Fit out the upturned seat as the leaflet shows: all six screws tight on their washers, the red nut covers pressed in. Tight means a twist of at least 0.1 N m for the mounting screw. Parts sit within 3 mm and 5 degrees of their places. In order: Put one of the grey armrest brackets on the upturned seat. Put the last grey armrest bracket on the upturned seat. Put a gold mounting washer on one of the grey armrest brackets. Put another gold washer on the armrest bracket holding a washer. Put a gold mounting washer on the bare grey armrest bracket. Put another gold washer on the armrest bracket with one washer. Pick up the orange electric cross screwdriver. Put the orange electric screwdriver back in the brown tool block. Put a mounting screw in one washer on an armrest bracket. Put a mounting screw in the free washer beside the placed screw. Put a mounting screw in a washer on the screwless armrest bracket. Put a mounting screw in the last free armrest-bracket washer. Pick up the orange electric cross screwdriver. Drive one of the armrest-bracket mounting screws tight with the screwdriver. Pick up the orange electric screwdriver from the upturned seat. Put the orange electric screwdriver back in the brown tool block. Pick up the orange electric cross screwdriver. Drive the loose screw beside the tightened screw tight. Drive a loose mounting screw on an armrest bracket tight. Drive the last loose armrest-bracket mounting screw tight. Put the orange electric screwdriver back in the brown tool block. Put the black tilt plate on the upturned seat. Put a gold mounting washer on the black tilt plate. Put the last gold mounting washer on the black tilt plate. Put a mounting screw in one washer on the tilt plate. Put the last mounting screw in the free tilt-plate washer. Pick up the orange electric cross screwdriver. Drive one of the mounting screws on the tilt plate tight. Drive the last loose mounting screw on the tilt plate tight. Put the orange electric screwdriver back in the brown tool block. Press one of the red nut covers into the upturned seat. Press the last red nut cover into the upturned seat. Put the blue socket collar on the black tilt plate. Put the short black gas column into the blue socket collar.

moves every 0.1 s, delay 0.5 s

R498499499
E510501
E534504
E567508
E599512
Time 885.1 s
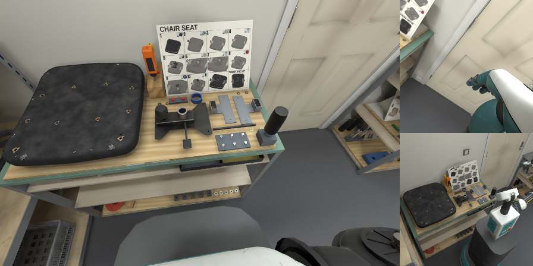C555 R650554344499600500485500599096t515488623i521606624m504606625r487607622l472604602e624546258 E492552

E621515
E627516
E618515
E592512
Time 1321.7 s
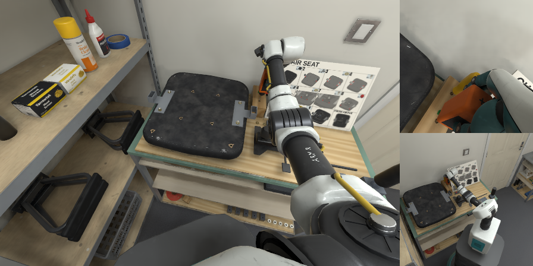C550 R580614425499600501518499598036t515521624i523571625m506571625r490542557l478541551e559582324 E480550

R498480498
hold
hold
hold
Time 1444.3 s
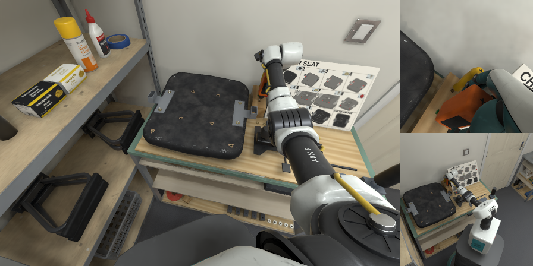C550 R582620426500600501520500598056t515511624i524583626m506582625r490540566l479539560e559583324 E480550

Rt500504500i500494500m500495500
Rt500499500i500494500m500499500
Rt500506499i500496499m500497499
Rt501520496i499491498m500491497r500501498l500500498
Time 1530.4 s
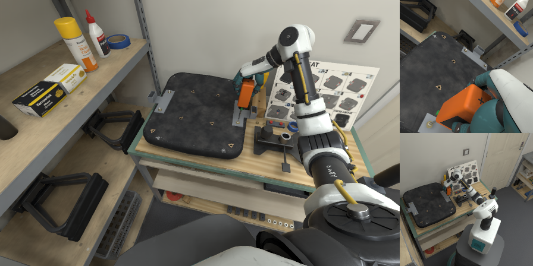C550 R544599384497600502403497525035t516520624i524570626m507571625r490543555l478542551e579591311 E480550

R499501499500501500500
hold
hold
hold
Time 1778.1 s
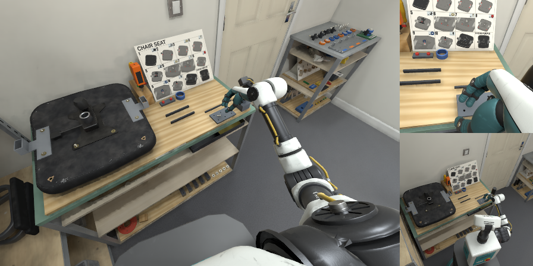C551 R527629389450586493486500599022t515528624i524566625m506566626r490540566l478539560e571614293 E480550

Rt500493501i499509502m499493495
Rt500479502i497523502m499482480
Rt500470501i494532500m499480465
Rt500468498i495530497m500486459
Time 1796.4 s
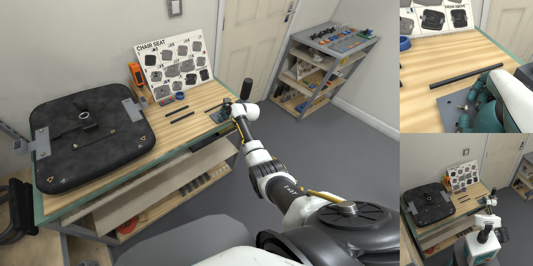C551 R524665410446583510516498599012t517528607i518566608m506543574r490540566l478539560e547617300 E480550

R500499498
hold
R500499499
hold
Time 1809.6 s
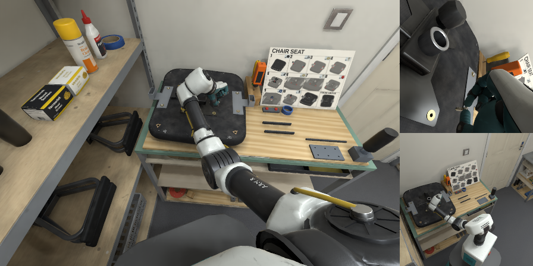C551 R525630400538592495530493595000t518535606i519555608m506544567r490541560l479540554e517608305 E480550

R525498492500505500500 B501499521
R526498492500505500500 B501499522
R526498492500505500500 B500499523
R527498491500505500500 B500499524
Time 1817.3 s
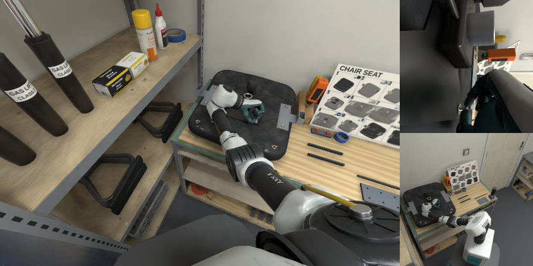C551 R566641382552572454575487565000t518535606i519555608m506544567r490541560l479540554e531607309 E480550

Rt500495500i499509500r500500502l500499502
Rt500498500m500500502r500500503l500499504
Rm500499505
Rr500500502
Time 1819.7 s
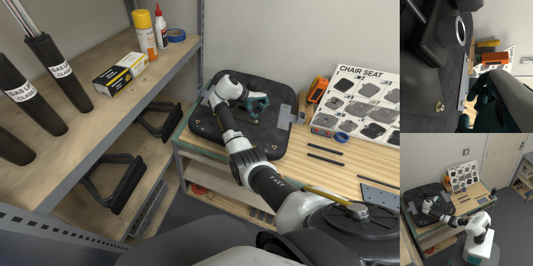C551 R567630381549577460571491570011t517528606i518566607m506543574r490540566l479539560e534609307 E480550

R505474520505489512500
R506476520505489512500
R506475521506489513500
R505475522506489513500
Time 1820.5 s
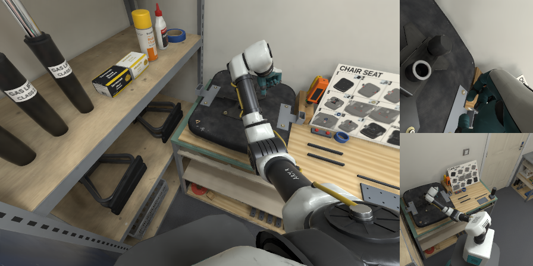C551 R570609395529594483547501588011t517528606i518566607m506543574r490540566l479539560e546603312 E480550

R503481515505492510500
R502485511504494507500
R502488508503496505500
R500494503501497503500
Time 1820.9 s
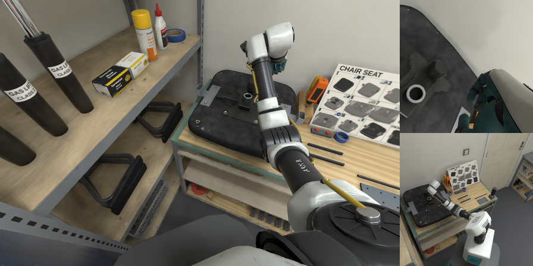C551 R571601405513599493532502595011t517528606i518566607m506543574r490540566l479539560e554595317 E480550

R500496500501499501500
hold
hold
hold
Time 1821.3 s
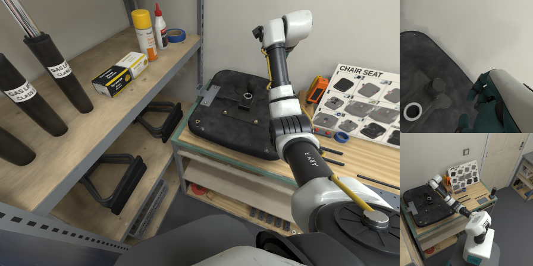C551 R572595411501600499522501597011t517528606i518566607m506543574r490540566l479539560e558588320 E480550

B500497497
B499489490
B499478480
B498469470
B497463464
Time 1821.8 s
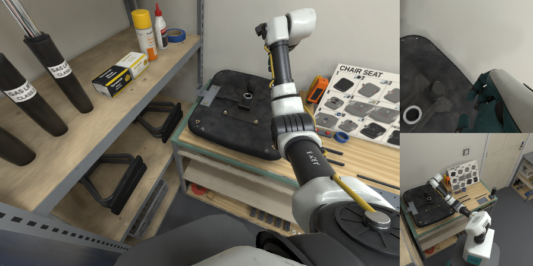C551 R572594412500600500521500598011t517528606i518566607m506543574r490540566l479539560e559586320 E480550

B497461463
B497463465
B498469471
B499479480
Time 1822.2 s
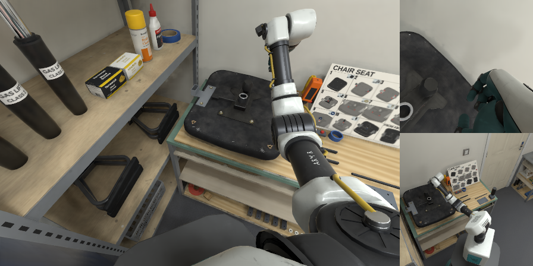C551 R576593412500600500522500598011t517528606i518566607m506543574r490540566l479539560e564586320 E480550

B499490490
hold
hold
hold
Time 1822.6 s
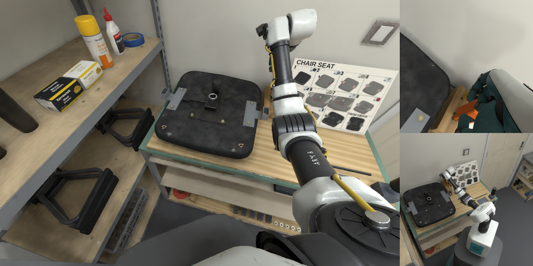C551 R582592416499600500522500598011t517528606i518566607m506543574r490540566l479539560e567584324 E480550

hold
hold
hold
hold
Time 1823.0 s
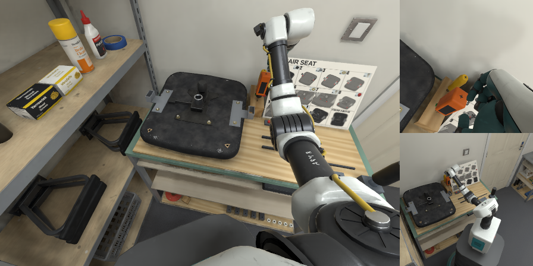C551 R573592416499600500520500598011t517528606i518566607m506543574r490540566l479539560e561585324 E480550

hold
hold
hold
hold
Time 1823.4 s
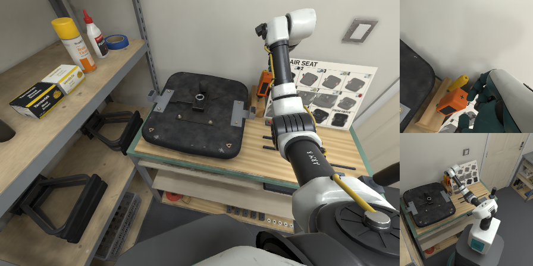C550 R574593414500600500521500598011t517528606i518566607m506543574r490540566l479539560e562586322 E480550

Rt500498503i499503505m500500503
Rt501490512i500513514m499502517
Rt502475518i502527517m498521540
Rt499470515i506533511m499545547
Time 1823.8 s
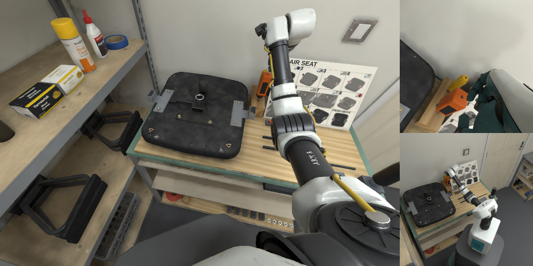C550 R574593414500600500521500598011t517528606i518566607m506543574r490540566l479539560e561586322 E480550

Rt498472505i505525502m501555533
Rt497484499i505512499m502538513
Rt498491498m501524500
hold
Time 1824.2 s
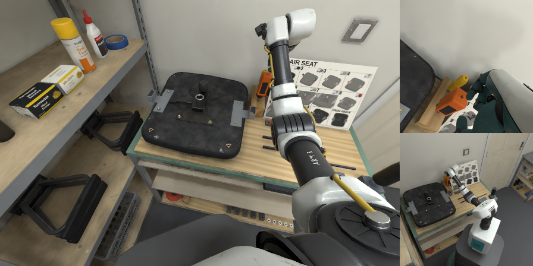C550 R574593414500600500521500598022t518522614i517575618m506543585r490540566l479539560e561586322 E480550

hold
hold
R504501505t500510501i500487501m500489500
R508504512t500511501i500485501m500487500
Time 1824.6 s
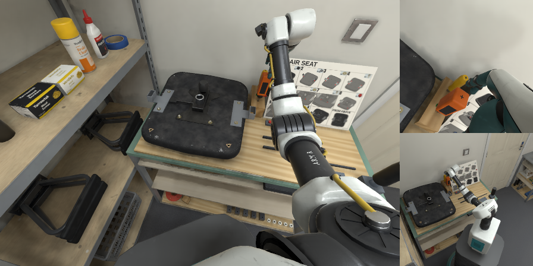C550 R574593414500600500521500598095t516491624i523604625m506598627r490540566l479539560e561586322 E480550

R512507519t500515501i500487500m500488500
R513507522t500503500i500501500m500499500
R512506520t500507500i500498500m500496500r500500499l500500499
R509504514i500497500m500495500r500500501l501500500
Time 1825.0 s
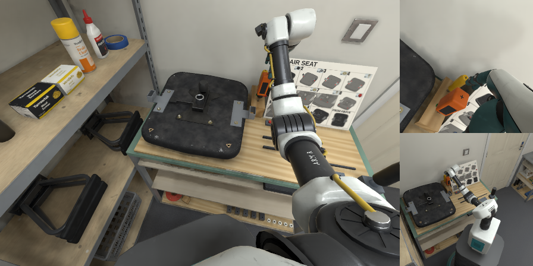C550 R574593414500600500521500598096t515488623i524605624m506606625r490540566l479539560e561586322 E480550

R504501506i500496500m500495500
Ri500499500m500499500r500500501
R500498498501499499500t500507500i500497500m500497500r500500498l500500498
Rt500502500i500499500m500499500r500500499l499500500
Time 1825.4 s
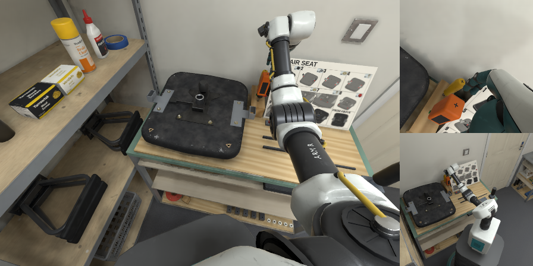C550 R579597423499600500521501598077t515501624i524593626m506594625r490540566l479539560e559579326 E480550

R500498498501500500500t500499500
Rr500500501l500500501
R499498498
R498500498
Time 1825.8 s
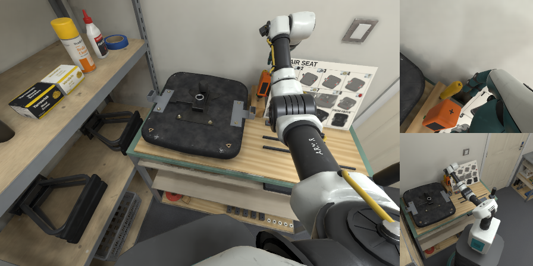C550 R581598426499600500521500598068t515506624i524589626m506589625r490540566l479539560e557574328 E480550

R498506499
R497513499
R497520499
R497525499
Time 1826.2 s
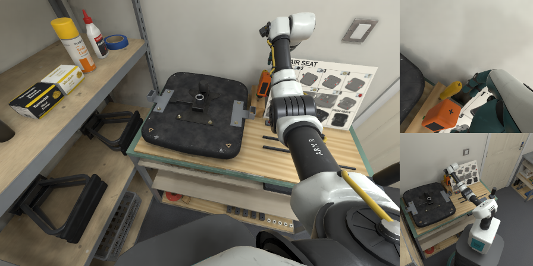C550 R581598426500600501520499598066t515507624i524587626m506588625r490540566l479539560e558575327 E480550

R497528499
R498527499
R499523499
R500518498
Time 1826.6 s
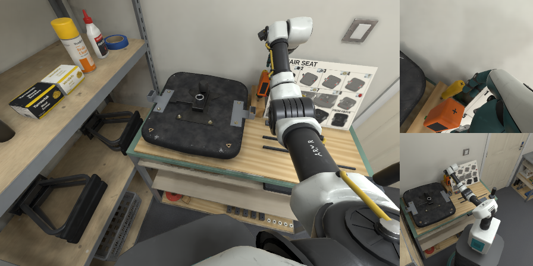C550 R580602426500600501520499598066t515506624i524588626m506588625r490540566l479539560e558576327 E480550

R500513498
R500508498
hold
hold
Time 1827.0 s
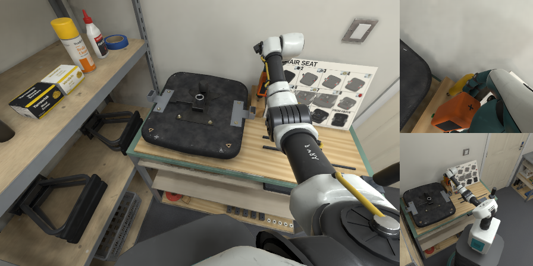C550 R580614426500600501520499598066t515506624i524588626m506588625r490540566l479539560e557580325 E480550

hold
hold
hold
hold
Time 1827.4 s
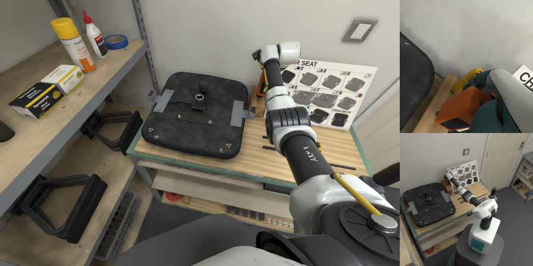C550 R580620427500600501520499598066t515506624i524588626m506588625r490540566l479539560e557582325 E480550

R499497497
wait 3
Rt500505500i500496500m500495500
hold
Rt500505500i500496500m500495500
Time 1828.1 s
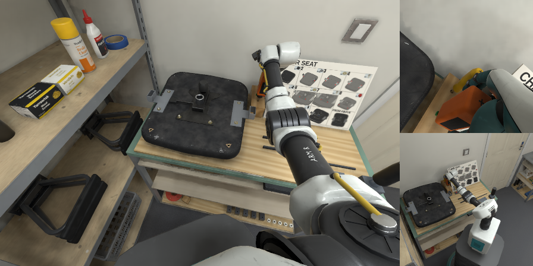C550 R580619426500600501520499598066t515506624i524588626m506588625r490540566l479539560e557583324 E480550

Rt500504500i500495500m500495500
Rt500504500i500495500m500495500
Rt500504500i500495500m500495500
Rt500504500i500495500m500495500
Rt500504500i500495500m500495500
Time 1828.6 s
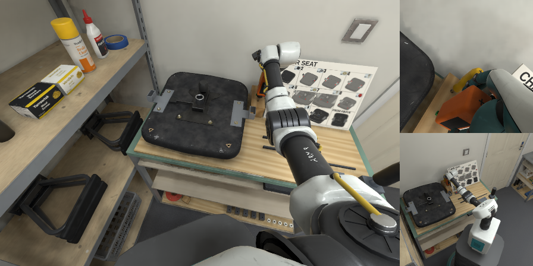C550 R580619426500600501520499598058t515510624i524584626m506584625r490540566l479539560e557583324 E480550

Rt499504500i500495500m500495500
Rt499504500i500494500m500495500
Rt500499500i500494500m500495500
Ri500494500m501500500
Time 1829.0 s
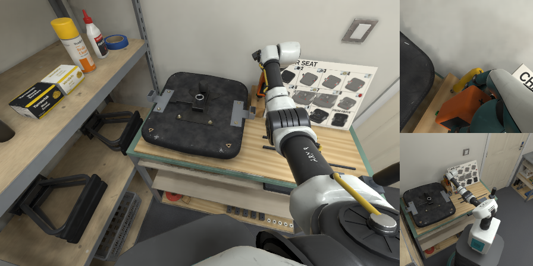C550 R580619426500600501520499598048t515515624i524579626m506578625r490540566l479539560e557583324 E480550

Rt501508499i500497499m500498499
Rt501524495i499493498m500492497r500500497l500500498
Rt503535490i498488496m499486495
Rt503535489i498484495m499484494r500500497l501500497
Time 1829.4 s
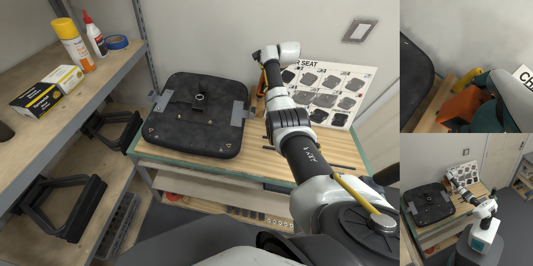C550 R580619426500600501520499598040t515517625i524572626m506573625r490540566l479539560e557583324 E480550

Ri498482495m499483494r500500497
Rm500483494l501501497
Rt503534489r500500497
Rr500500497l500500498
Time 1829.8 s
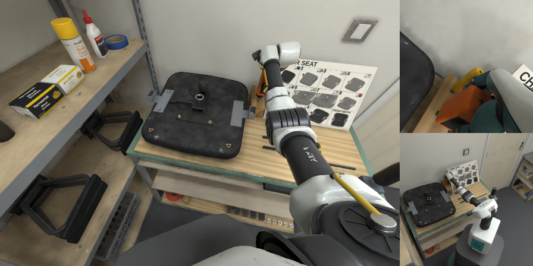C550 R580619426500600501520499598037t515519624i524571625m506571625r490540565l479539559e557583324 E480550

Rl500500498
Rr500501497l500500498
hold
hold
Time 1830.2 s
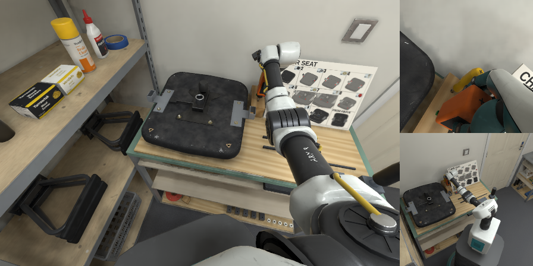C550 R580619426500600501520499598036t515520624i524570625m506571625r490540561l479540555e557583324 E480550

Rr500501499l500501499
hold
hold
R499490498r500501499l500501499
R498480498
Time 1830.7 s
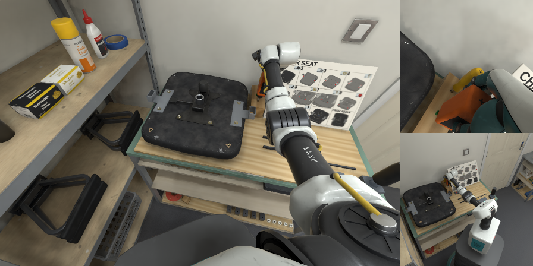C550 R580619426500600501520499598036t515520624i524570625m506571625r490541557l479540553e557583324 E480550

R499466498
R499455496
R500449496
R499450497
R495451495500499500500
R490455490500496500500
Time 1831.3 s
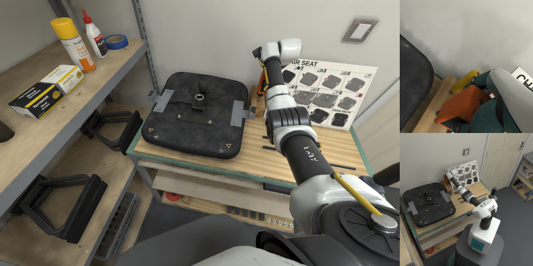C550 R580615426500600501520499598036t515520624i524570625m506571625r490542556l478542551e557582324 E480550

R482466483500491500500
R475479476500486500500
R470491472499483500500
R469496472499482500500
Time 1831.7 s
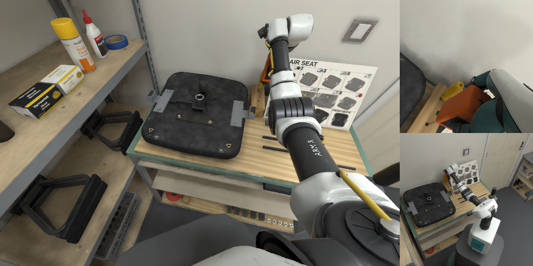C550 R580597426500600501520499598036t515520624i524570625m507571625r490542556l478542551e557576327 E480550

R469498473500482500500
R469499473500482501500
R469499473499482501500
R469499473499482500500
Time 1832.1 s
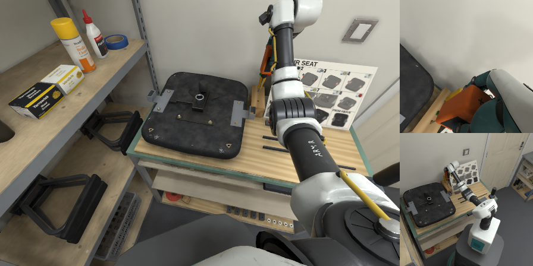C550 R572586419500600501506499600036t515520624i524570625m507571625r490542556l478542551e558576327 E480550

R472498474500484500500
R476498477500486501500
R481499482499489501500
R486499487499493500500
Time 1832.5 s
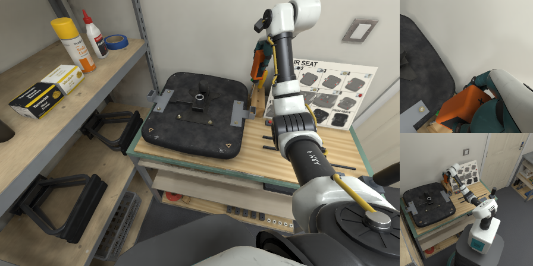C550 R559586409500600501481499598036t515520624i524570625m507571625r490542556l478542551e561585322 E480550

R492498492499496500500
R496498496
hold
hold
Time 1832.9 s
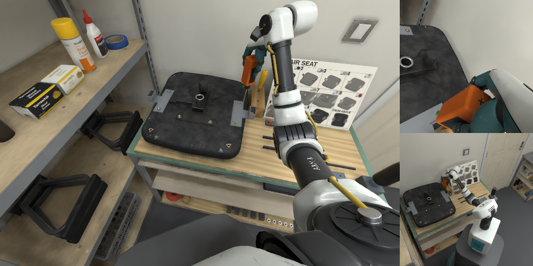C550 R549586399500600502461499592036t515520624i524570625m507571625r490542556l478542551e563591319 E480550

hold
hold
hold
R499497499
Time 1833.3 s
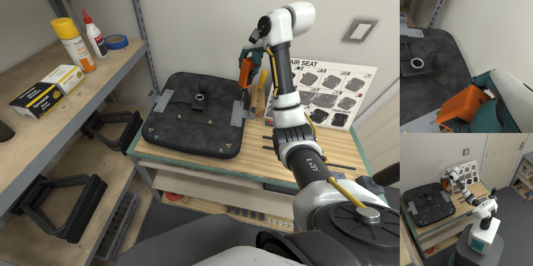C550 R546586397500600500456500590036t515520624i524570625m507571625r490542556l478542551e563592318 E480550

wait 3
B498503503
B492512512
B484523523
R494494494501500500500 B478531531
B476534533
B479531529
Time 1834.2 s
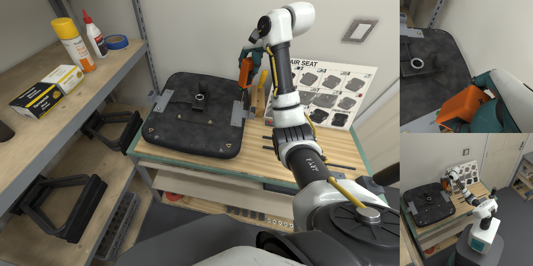C550 R546586397500600500456500590036t515520624i524570625m507571625r490542556l478542551e563592318 E480550

B486521520
hold
hold
hold
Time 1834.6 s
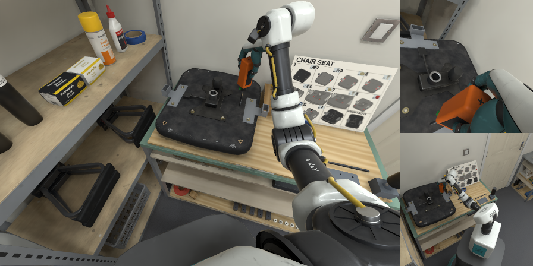C551 R542588393499600501455499589036t515520624i524570625m507571625r490542556l478542551e563594315 E480550

hold
hold
hold
hold
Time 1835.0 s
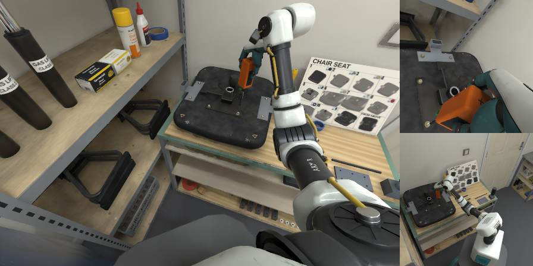C550 R546585401500600501456499590036t515520624i524570625m507571625r490542556l478542551e564592323 E480550

hold
hold
hold
hold
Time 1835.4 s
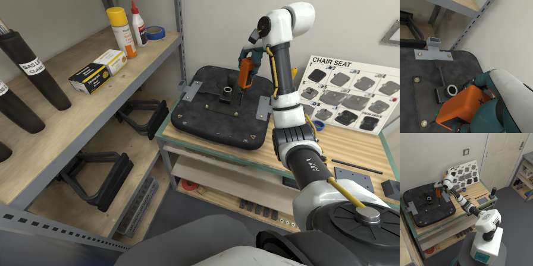C552 R545589394499600501457499590036t515520624i524570625m507571625r490542556l478542551e561595314 E480550

R498500498
R498504498
R499510498501500501500
R500513499
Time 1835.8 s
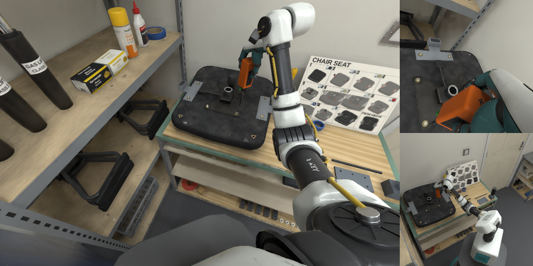C552 R546589395499600500457499590036t515520624i524570625m507571625r490542556l478542551e562595315 E480550

R501514499
R501512499500500501500
R500508499
R499505499501499501500
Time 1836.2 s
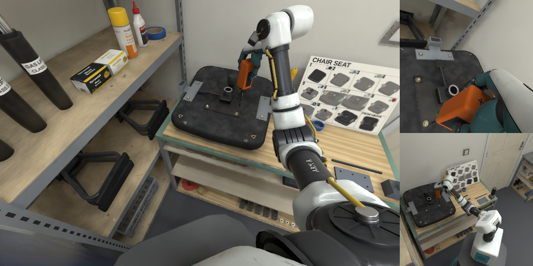C552 R545591395499600501457499590036t515520624i524570625m507571625r490542556l478542551e562596315 E480550

R498501499
R499499499
hold
hold
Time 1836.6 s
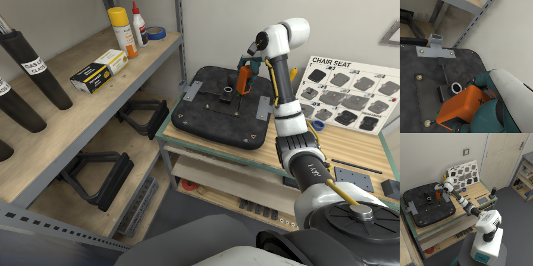C552 R546598395498600501457498590036t515520624i524570625m507571625r490542556l478542551e565599311 E480550

hold
R499497498
R498498498
R498499498
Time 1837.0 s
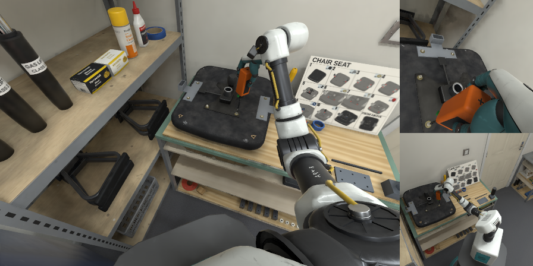C552 R545599395497600502456497590036t515520624i524570625m507571625r490542556l478542551e566600310 E480550

R498500498
R499500498
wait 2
R500497499
hold
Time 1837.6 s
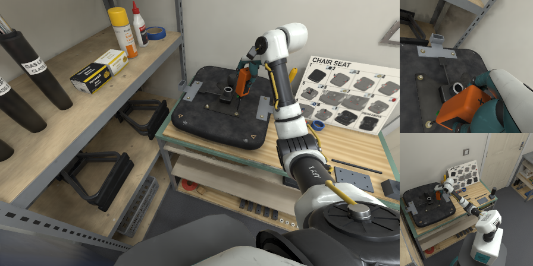C552 R545600395497600502456497590036t515520624i524570625m507571625r490542556l478542551e565600310 E480550

R499498499
hold
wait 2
R500498498
hold
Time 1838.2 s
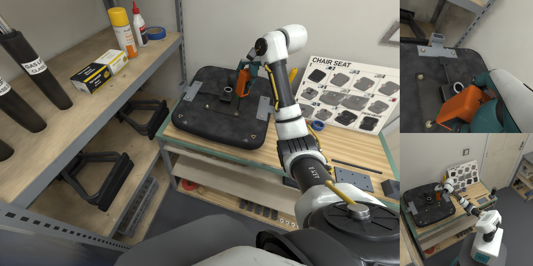C552 R545601395497600502456497590036t515520624i524570625m507571625r490542556l478542551e566601310 E480550

R500498499
hold
hold
hold
R499498498
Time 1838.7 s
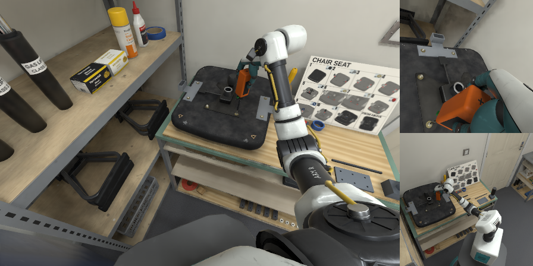C552 R545601395497600502456497590036t515520624i524570625m507571625r490542556l478542551e566601310 E480550

hold
hold
R499498499
hold
hold
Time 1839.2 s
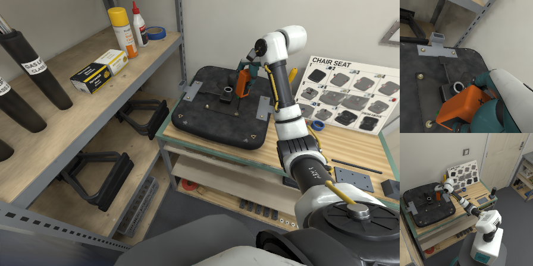C552 R545601395497600502456497590036t515520624i524570625m507571625r490542556l478542551e566601309 E480550

R499498498
hold
hold
hold
hold
